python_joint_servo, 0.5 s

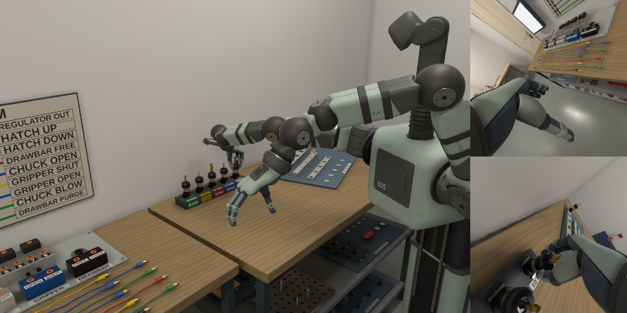R joints 100 40 -31 33 39 -72 68, 344 -714 944, -1 1 -100, -88 -48 1, 25, tips 8 20 104, 21 57 105, 5 59 105, -9 36 47. L joints 153 1 32 91 32 -25 0, 570 71 1155, 0 0 -100, -100 0 0, 81, tips 13 10 103, 18 -89 104, 3 -89 105, -11 -90 102. Torso joints 743. Base. Camera 848 796 1579, -30 -89 -35, -94 33 -3
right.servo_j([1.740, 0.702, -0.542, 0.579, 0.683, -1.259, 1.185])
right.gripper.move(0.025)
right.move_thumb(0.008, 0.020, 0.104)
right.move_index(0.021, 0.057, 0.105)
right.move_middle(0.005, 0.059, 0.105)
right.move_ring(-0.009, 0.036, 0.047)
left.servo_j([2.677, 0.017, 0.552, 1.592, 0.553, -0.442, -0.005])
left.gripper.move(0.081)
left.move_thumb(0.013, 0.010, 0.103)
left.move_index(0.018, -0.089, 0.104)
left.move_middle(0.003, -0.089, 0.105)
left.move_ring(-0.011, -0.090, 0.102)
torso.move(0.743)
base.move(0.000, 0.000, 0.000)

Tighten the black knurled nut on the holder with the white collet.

right.servo_j([1.740, 0.703, -0.544, 0.577, 0.682, -1.265, 1.188])
right.gripper.move(0.027)
right.move_thumb(0.008, 0.018, 0.104)
right.move_index(0.021, 0.058, 0.105)
right.move_middle(0.005, 0.060, 0.105)
